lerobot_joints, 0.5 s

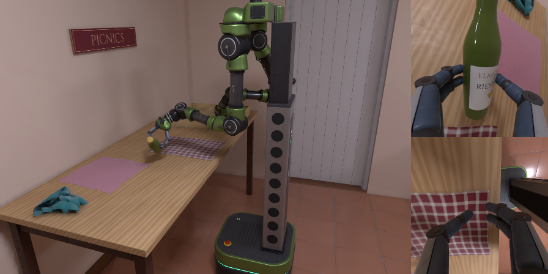R joints -40 -38 137 -27 -69 -136, 263 -129 102, 0 0 -100, -100 1 0, 21, tips 0 -20 145, 12 18 146, -12 18 147. L joints -15 -6 107 -55 -61 -154, 514 275 123, 17 60 -79, 94 13 31, 52, tips 0 34 145, 12 -35 146, -12 -35 146. Torso joints 708. Base. Camera -307 1659 726, 33 -88 -34, -94 -34 -3
{"right_j1.pos": -40.1, "right_j2.pos": -37.7, "right_j3.pos": 136.5, "right_j4.pos": -26.9, "right_j5.pos": -68.7, "right_j6.pos": -136.1, "right_grip.pos": 16, "right_thumb_x.pos": 0.0, "right_thumb_y.pos": -19.7, "right_thumb_z.pos": 145.4, "right_index_x.pos": 11.5, "right_index_y.pos": 18.2, "right_index_z.pos": 146.4, "right_middle_x.pos": -11.5, "right_middle_y.pos": 18.2, "right_middle_z.pos": 146.6, "left_j1.pos": -15.1, "left_j2.pos": -6.4, "left_j3.pos": 106.7, "left_j4.pos": -55.0, "left_j5.pos": -60.6, "left_j6.pos": -154.3, "left_grip.pos": 41, "left_thumb_x.pos": 0.0, "left_thumb_y.pos": 34.2, "left_thumb_z.pos": 144.5, "left_index_x.pos": 11.5, "left_index_y.pos": -34.8, "left_index_z.pos": 146.3, "left_middle_x.pos": -11.5, "left_middle_y.pos": -34.6, "left_middle_z.pos": 146.3, "t1.pos": 707.9, "forward.pos": 0.0, "left.pos": 0.0, "turn_left.pos": 0.0}

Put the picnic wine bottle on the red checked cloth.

{"right_j1.pos": -40.1, "right_j2.pos": -37.8, "right_j3.pos": 136.5, "right_j4.pos": -27.0, "right_j5.pos": -68.6, "right_j6.pos": -136.0, "right_grip.pos": 16, "right_thumb_x.pos": 0.0, "right_thumb_y.pos": -20.0, "right_thumb_z.pos": 145.4, "right_index_x.pos": 11.5, "right_index_y.pos": 18.3, "right_index_z.pos": 146.4, "right_middle_x.pos": -11.5, "right_middle_y.pos": 18.3, "right_middle_z.pos": 147.2, "left_j1.pos": -23.1, "left_j2.pos": -5.3, "left_j3.pos": 108.2, "left_j4.pos": -45.3, "left_j5.pos": -66.1, "left_j6.pos": -151.4, "left_grip.pos": 29, "left_thumb_x.pos": 0.0, "left_thumb_y.pos": 8.6, "left_thumb_z.pos": 137.0, "left_index_x.pos": 11.5, "left_index_y.pos": -13.1, "left_index_z.pos": 141.2, "left_middle_x.pos": -11.5, "left_middle_y.pos": -11.8, "left_middle_z.pos": 140.3, "t1.pos": 708.1, "forward.pos": 0.0, "left.pos": -0.2, "turn_left.pos": 0.0}
